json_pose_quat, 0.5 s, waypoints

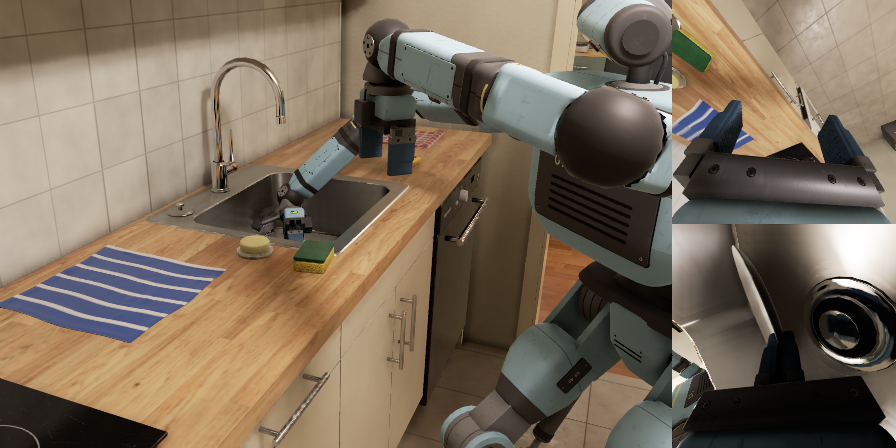R 452 -670 786, 18 79 -58, -13 -57 -81, 4. L 508 -55 1204, 0 0 -100, 0 100 0, 94. Camera 956 846 1485, -35 -86 -37, -93 37 1
{"right": {"position": [0.452, -0.670, 0.786], "rotation": [0.455, -0.883, 0.099, -0.050], "gripper": 0.004}, "left": {"position": [0.508, -0.055, 1.204], "rotation": [0.000, 0.001, 1.000, 0.000], "gripper": 0.094}}

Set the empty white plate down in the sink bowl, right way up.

{"right": {"position": [0.452, -0.670, 0.775], "rotation": [0.459, -0.882, 0.098, -0.052], "gripper": 0.020}}
